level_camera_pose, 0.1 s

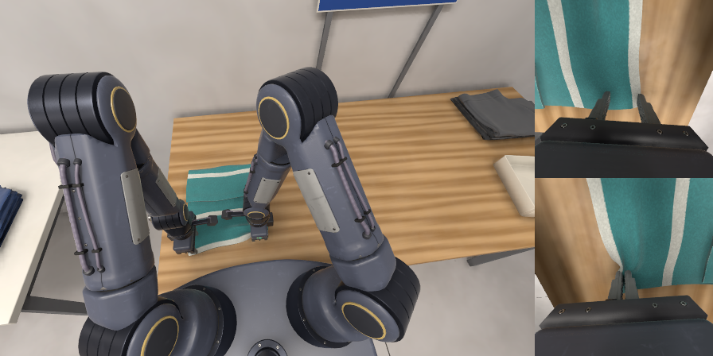R -28 763 266, -1 100 0, -11 0 99, 4. L -235 754 227, 0 100 0, 11 0 -99, 48. Base. Head -8 58. Camera 779, 0 85 53, 100 0 0
R493691317499600500489500599004 L441689307500600500511500401048 B500500500 E500500

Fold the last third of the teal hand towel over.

R493691317500600500489500599000 L442690307500600500511500401048
